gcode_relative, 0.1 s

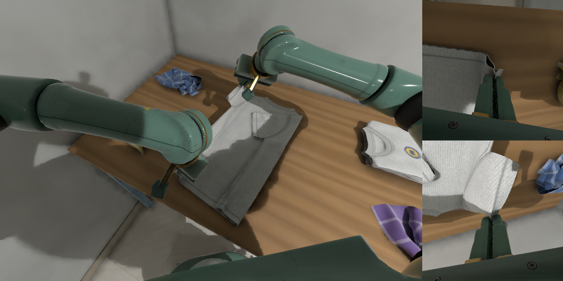R 633 -204 925, 61 5 -79, 25 93 26, 3. L 390 32 857, 23 14 -96, 70 66 26, 3. Base. Head -10 55. Camera 173 -13 1278, 57 -10 -82, -17 -98 0

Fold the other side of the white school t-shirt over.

T1 G91 G1 X-11.6 Y-11.2 Z-1.8 A1.1 B-1.0 C-0.1 S0.0
T2 G91 G1 X-5.3 Y-4.4 Z-1.5 A0.9 B-1.2 C0.0 S5.3
